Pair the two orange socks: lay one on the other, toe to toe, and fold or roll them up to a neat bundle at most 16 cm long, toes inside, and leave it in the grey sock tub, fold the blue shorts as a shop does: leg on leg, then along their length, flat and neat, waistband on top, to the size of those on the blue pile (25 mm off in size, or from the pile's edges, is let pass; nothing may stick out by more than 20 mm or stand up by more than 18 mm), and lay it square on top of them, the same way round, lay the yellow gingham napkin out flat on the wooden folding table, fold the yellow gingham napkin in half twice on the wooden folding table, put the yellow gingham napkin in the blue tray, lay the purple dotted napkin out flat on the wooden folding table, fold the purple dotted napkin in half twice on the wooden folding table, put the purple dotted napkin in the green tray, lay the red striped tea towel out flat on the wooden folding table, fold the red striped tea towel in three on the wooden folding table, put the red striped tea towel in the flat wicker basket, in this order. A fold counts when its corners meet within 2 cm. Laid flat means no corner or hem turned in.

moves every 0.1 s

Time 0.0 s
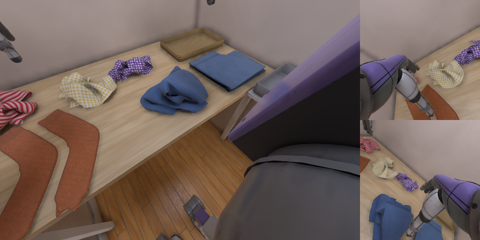C555 R506517349500600500429500571096t515488623i521606624m504606625r487607622e591494311 L413531318500600500571500429096t515512623i521394624m504394625r487393622e410524240 E455555

hold
E510495
E534484
E568469
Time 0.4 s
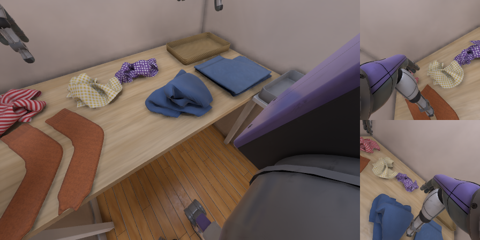C553 R514518348500600500435500576096t515488623i521606624m504606625r487607622e596495304 L420531323500600500565500424096t515512623i521394624m504394625r487393622e411524246 E460553

E600454
E620444
E623442
E610449
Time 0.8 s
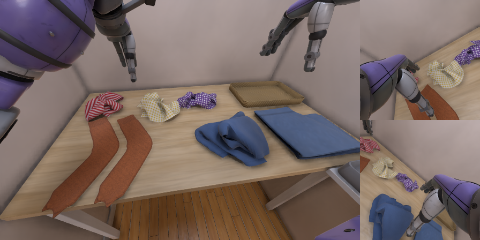C540 R567522325500600500478500598096t515488623i521606624m504606625r487607622e620500248 L472536348500600500522500402096t515512623i521394624m504394625r487393622e429529284 E488540

E580463
hold
hold
hold
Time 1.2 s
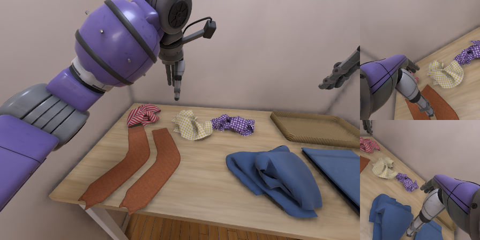C534 R586524308500600500499500600096t515488623i521606624m504606625r487607622e621502222 L498538350500600500501500400096t515512623i521394624m504394625r487393622e442531297 E500535

hold
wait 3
E507501
E529503
E561507
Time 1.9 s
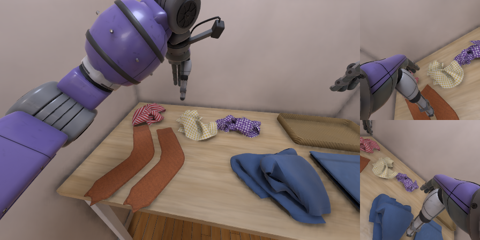C534 R591524302500600500505500600096t515488623i521606624m504606625r487607622e621502214 L506538350500600500495500400096t515512623i521394624m504394625r487393622e447531300 E503535

E595512
E618515
E627516
E617514
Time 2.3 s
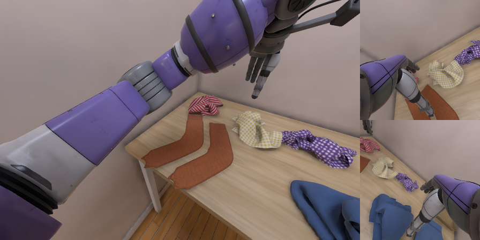C538 R616523252500600500551500586096t515488623i521606624m504606625r487607622e600500160 L563537334500600500449500414096t515512623i521394624m504394625r487393622e487530318 E531538

E591511
E554507
hold
hold
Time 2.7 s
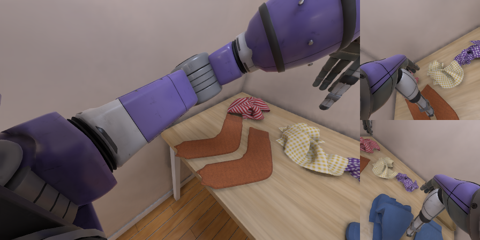C540 R618522223500600500571500571096t515488623i521606624m504606625r487607622e581500138 L587536316500600500429500429096t515512623i521394624m504394625r487393622e510529319 E545540

hold
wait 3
E498500
E487500
E465501
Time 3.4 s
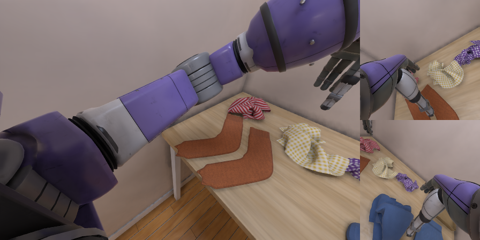C540 R618522224500600500570500571096t515488623i521606624m504606625r487607622e582500139 L586536317500600500430500429096t515512623i521394624m504394625r487393622e509529319 E545540

E438501
E409502
E383503
E361504
